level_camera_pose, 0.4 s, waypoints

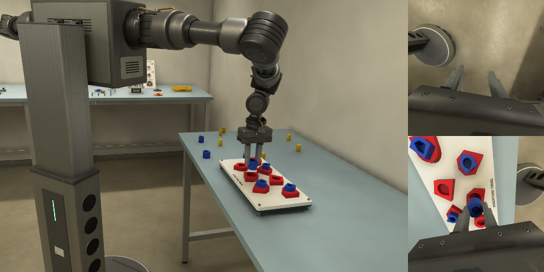R 188 402 981, 0 100 0, -96 0 -29, 28. L -699 352 1587, 0 100 0, -12 0 99, 56. Base. Camera 1357, 1 31 95, 100 -4 0
R547601495500600500404500471028 L325588647500600500488500599056 B500500500

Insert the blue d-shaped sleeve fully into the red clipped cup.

R548603491500600500406501465024
